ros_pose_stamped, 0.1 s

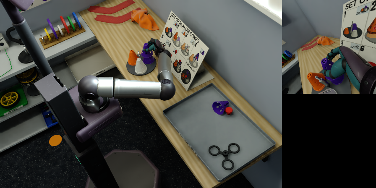R 579 292 126, -34 81 -48, 92 39 0, 39, tips 15 16 125, 24 67 125, 7 73 126, -10 41 61, -21 40 55. Base. Camera -191 -992 1434, 29 58 -76, 79 -60 -16
pose: {position: {x: 0.5786, y: 0.2918, z: 0.1259}, orientation: {x: -0.477, y: -0.715, z: -0.282, w: 0.426}}
gripper: {position: 0.0388}
thumb: {thumb_x: 0.0152, thumb_y: 0.0158, thumb_z: 0.1248}
index: {index_x: 0.0240, index_y: 0.0667, index_z: 0.1251}
middle: {middle_x: 0.0066, middle_y: 0.0725, middle_z: 0.1256}
ring: {ring_x: -0.0098, ring_y: 0.0409, ring_z: 0.0606}
little: {little_x: -0.0213, little_y: 0.0402, little_z: 0.0550}
base: {forward: 0.0000, left: 0.0000, turn_left: 0.000}

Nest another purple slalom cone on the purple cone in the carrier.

pose: {position: {x: 0.5783, y: 0.2920, z: 0.1060}, orientation: {x: -0.472, y: -0.720, z: -0.275, w: 0.427}}
gripper: {position: 0.0243}
thumb: {thumb_x: 0.0152, thumb_y: 0.0198, thumb_z: 0.1238}
index: {index_x: 0.0234, index_y: 0.0648, index_z: 0.1251}
middle: {middle_x: 0.0065, middle_y: 0.0702, middle_z: 0.1251}
ring: {ring_x: -0.0099, ring_y: 0.0410, ring_z: 0.0603}
little: {little_x: -0.0212, little_y: 0.0399, little_z: 0.0554}
